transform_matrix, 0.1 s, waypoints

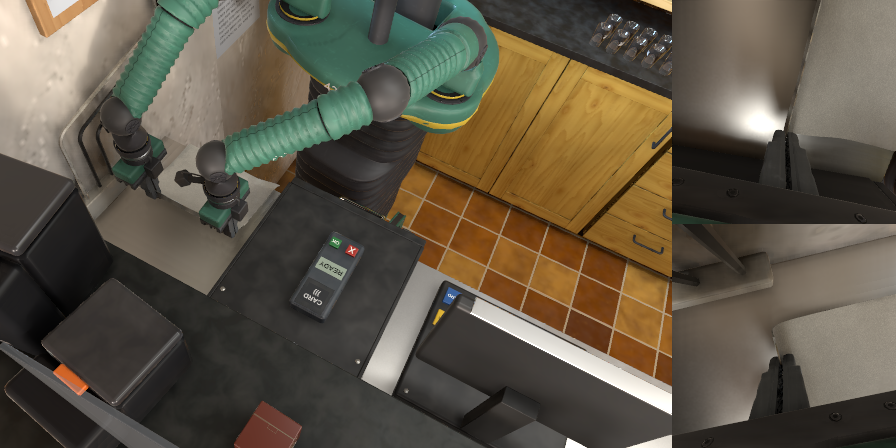R 582 -233 950, -7 0 -100, -99 -11 7, 2. L 561 -22 965, -7 -1 -100, -99 -11 8, 2. Base. Camera 997 412 1966, -50 -22 -84, -55 83 11
right matrix: 0.113 -0.991 -0.068 0.582 -0.994 -0.113 -0.005 -0.233 -0.003 0.068 -0.998 0.950; gripper: 0.002
left matrix: 0.115 -0.991 -0.075 0.561 -0.993 -0.114 -0.013 -0.022 0.005 0.076 -0.997 0.965; gripper: 0.002
base: 0.000 0.000 0.000

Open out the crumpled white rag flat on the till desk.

right matrix: 0.116 -0.988 -0.102 0.612 -0.993 -0.115 -0.014 -0.229 0.002 0.103 -0.995 0.934; gripper: 0.006
left matrix: 0.126 -0.987 -0.102 0.591 -0.992 -0.125 -0.012 -0.018 0.000 0.102 -0.995 0.949; gripper: 0.000
base: 0.000 -0.001 0.000
